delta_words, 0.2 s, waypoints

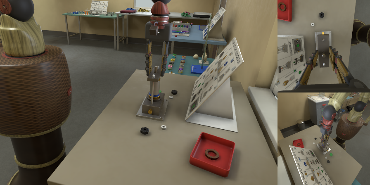R 76 286 778, 0 100 0, -97 0 26, 39. Base. Camera 1263, 1 44 90, 100 -3 0

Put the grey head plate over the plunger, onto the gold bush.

R down 5 tipaway 0 close 11 B501499500
